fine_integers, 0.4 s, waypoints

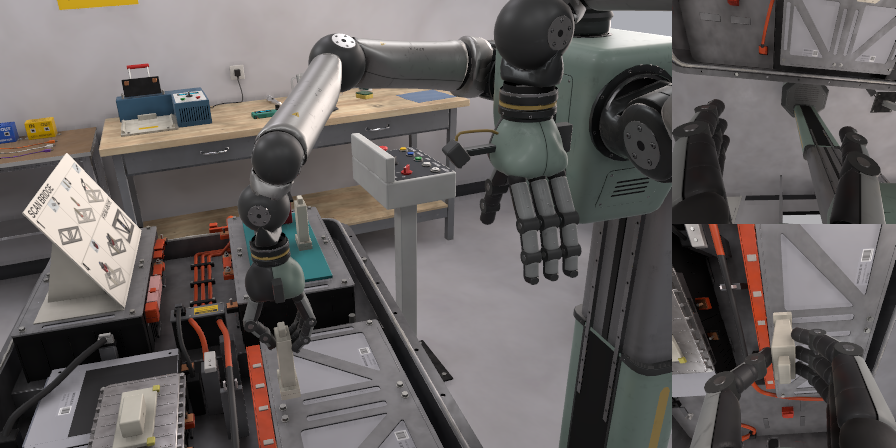R 580 40 190, -2 0 -100, -100 -1 2, 19, tips 0 -19 144, 23 17 146, 0 18 146, -23 17 146. L 310 276 436, 0 -1 -100, 0 -100 1, 126, tips 0 76 145, 23 -74 147, 0 -74 147, -23 -74 147. Base. Camera 637 835 741, -18 -90 -41, -97 22 -6
57957,3960,18955,22272,-21962,-311,1878,0,-1893,14435,2303,1711,14618,0,1754,14647,-2303,1711,14618,30964,27618,43563,31325,19,-63,12610,0,7574,14486,2303,-7404,14655,0,-7404,14655,-2303,-7405,14655,0,0,0

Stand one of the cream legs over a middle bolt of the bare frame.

58776,6471,16782,22320,-22019,-259,378,0,-348,13837,2303,866,14344,0,811,14355,-2303,849,14324,30936,27534,43585,31332,15,-65,12610,0,7574,14486,2303,-7404,14655,0,-7404,14655,-2303,-7405,14655,-5,-7,-2
